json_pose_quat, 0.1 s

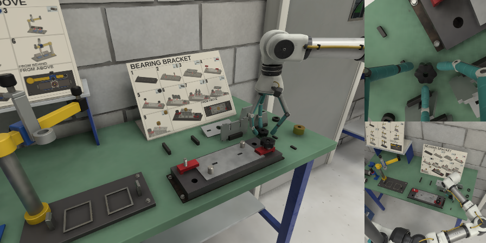R 577 -292 849, 0 0 -100, 88 47 0, 49, tips 0 -31 199, 27 15 199, -26 15 200. Base. Camera 142 244 1225, 80 -39 -46, -47 -88 -6
{"arm": {"position": [0.577, -0.292, 0.849], "rotation": [0.001, -0.517, -0.856, 0.002], "gripper": 0.049, "thumb": [0.000, -0.031, 0.199], "index": [0.027, 0.015, 0.199], "middle": [-0.026, 0.015, 0.200]}, "base": [0.000, 0.000, 0.000]}

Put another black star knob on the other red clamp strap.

{"arm": {"position": [0.577, -0.292, 0.843], "rotation": [0.000, -0.517, -0.856, 0.001], "gripper": 0.051, "thumb": [0.000, -0.031, 0.200], "index": [0.028, 0.016, 0.199], "middle": [-0.027, 0.016, 0.200]}}
